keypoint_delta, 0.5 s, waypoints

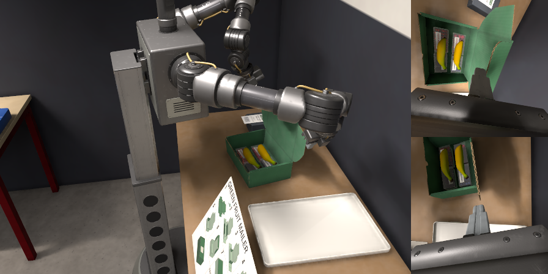R 356 820 1158, -17 86 47, 94 0 33, 0. L 185 734 1424, 39 91 11, 88 -40 26, 0. Base. Camera 1835, -3 55 84, 100 5 0

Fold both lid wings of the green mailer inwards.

R499499501497500498505500501 L517476612465516455462508454 B500500500
